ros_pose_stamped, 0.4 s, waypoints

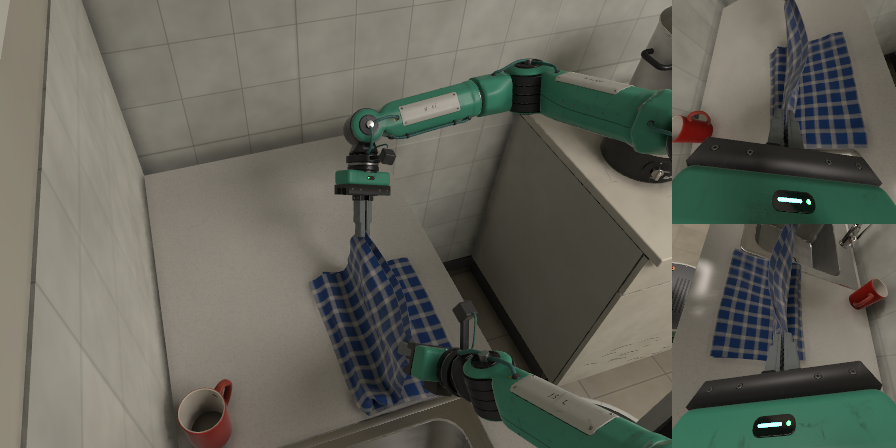R 560 -481 146, 23 70 -67, 88 15 45, 3. L 576 -210 145, 23 -72 -66, -87 14 -46, 3. Camera 835 175 973, -21 -63 -75, -95 31 1
right_pose: {position: {x: 0.5603, y: -0.4815, z: 0.1464}, orientation: {x: -0.526, y: -0.748, z: -0.386, w: 0.118}}
right_gripper: {position: 0.0025}
left_pose: {position: {x: 0.5762, y: -0.2099, z: 0.1447}, orientation: {x: 0.521, y: -0.747, z: 0.395, w: 0.122}}
left_gripper: {position: 0.0030}

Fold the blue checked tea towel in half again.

right_pose: {position: {x: 0.5543, y: -0.4811, z: 0.1388}, orientation: {x: -0.509, y: -0.763, z: -0.386, w: 0.099}}
right_gripper: {position: 0.0001}
left_pose: {position: {x: 0.5691, y: -0.2099, z: 0.1376}, orientation: {x: 0.503, y: -0.763, z: 0.394, w: 0.100}}
left_gripper: {position: 0.0049}
